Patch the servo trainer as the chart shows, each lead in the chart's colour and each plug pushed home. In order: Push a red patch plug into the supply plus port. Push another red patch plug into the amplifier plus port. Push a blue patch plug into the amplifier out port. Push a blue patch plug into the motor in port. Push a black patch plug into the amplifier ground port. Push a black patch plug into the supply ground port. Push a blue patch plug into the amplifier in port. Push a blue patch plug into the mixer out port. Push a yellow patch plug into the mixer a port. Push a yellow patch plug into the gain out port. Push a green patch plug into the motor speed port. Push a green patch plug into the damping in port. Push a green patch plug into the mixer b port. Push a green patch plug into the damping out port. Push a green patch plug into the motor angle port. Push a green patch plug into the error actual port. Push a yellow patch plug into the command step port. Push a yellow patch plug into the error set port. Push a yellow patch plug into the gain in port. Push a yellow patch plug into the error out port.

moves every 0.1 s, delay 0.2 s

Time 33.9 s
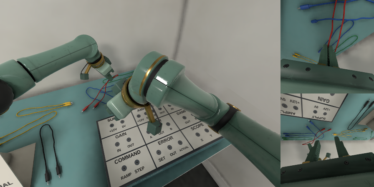C545 R479577313454581536440501420040e563579302 L464593377520594527431494572002e418542296 E493545

R501499502500499500500 L501445489501507506500
R500499502 L500447483502508507500
R498499501 L499449479502508508500
R498499501 L500451477503509508500
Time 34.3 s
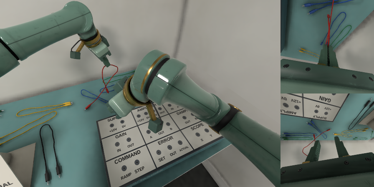C545 R479577314454581536440501420040e564580302 L464570372514595528439486578002e417529294 E493545

R498500501 L500452473503511509500e490467488
R498501501 L499454469504512510500e488468486
R498500501 L498457467505513510500
R498499501 L498459466506514510500
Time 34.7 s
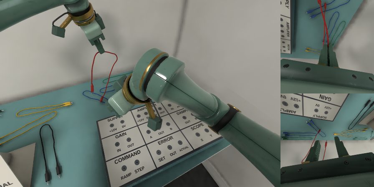C545 R478576314454581536440501420040e563580302 L464553363507595531451476584002e412517290 E493545

R498500501 L498462466507514510500
R498500501 L499462466507514510500
R498499501 L500462465507514509500
R497499501 L501462464508514508500
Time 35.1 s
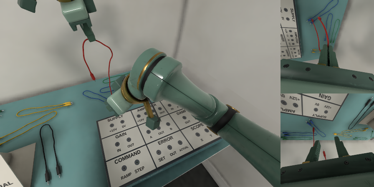C545 R478577315454581536440501420040e562580302 L463534348500591542476460588002e406507282 E493545

R497499502 L502463464509515508500
R498499501 L502465466509514508500
R499499502 L503468469508513506500
R499499502 L503471472507512505500
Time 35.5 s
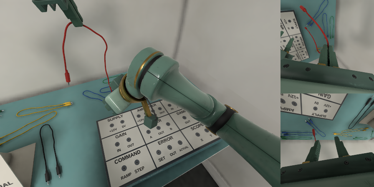C545 R477577316454581536440501420040e561580302 L463521335500586552496448586002e400500274 E493545

R498499501 L502477479506510504500
L502483486505507503500
L501492493502504501500
R500499500
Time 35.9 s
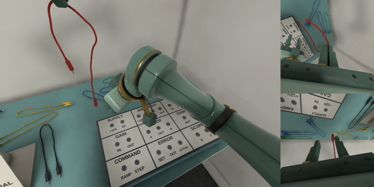C545 R476577317454581536440501420040e560580302 L464510325503580561514440579002e398496269 E493545

L500499500
hold
hold
hold
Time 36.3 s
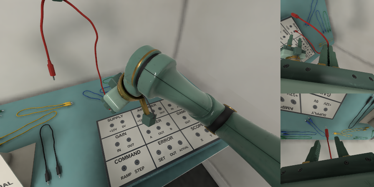C545 R476576317454581536440501420040e560580302 L464509324504580561515440578002e397496269 E493545

hold
R501499499499500500500
hold
hold
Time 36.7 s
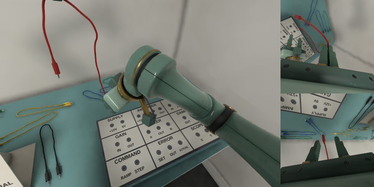C545 R476576317454581536440501420040e560580302 L464509324504579561515440578002e397496269 E493545

hold
hold
hold
hold
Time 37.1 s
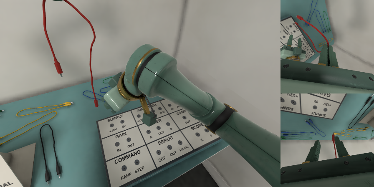C545 R476576317454581535440501420040e561579302 L464509324504579561515440578002e397496269 E493545

hold
hold
hold
hold
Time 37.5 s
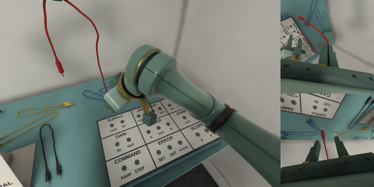C545 R476576317454581535440501420040e561579302 L464509324504579561515440578002e397496269 E493545

hold
hold
hold
hold
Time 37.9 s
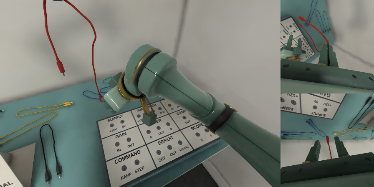C545 R476576317454581535440501420040e561579302 L464509324504579561515440578002e397496269 E493545

hold
hold
hold
hold
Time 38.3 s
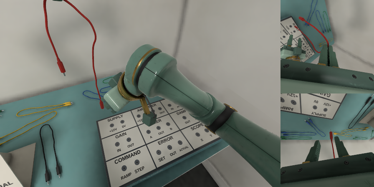C545 R476576317454581535440501420040e561579302 L464509324504579561515440578002e397496269 E493545

hold
hold
hold
hold
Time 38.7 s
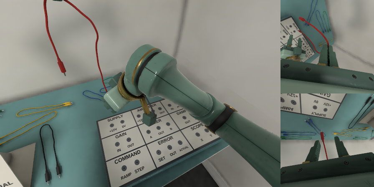C545 R476576317454581535440501420040e561579302 L464509324504579561515440578002e397496269 E493545

hold
hold
hold
hold
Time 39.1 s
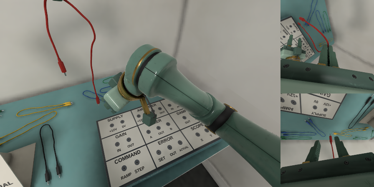C545 R476576317454581535440501420040e561579302 L464509324504579561515440578002e397496269 E493545

hold
hold
hold
hold
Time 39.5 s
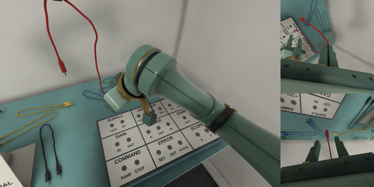C545 R476576317454581535440501420040e561579302 L464509324504579561515440578002e397496269 E493545

hold
hold
hold
hold
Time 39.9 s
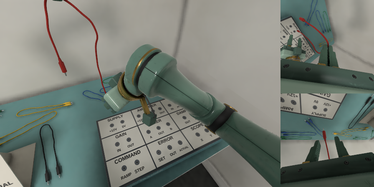C545 R476576317454581535440501420040e561579302 L464509324504579561515440578002e397496269 E493545

hold
hold
hold
hold
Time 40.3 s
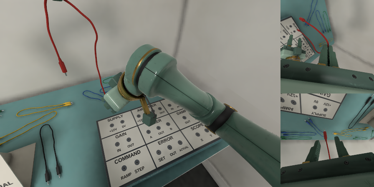C545 R476576317454581535440501420040e561579302 L464509324504579561515440578002e397496269 E493545

hold
hold
hold
hold
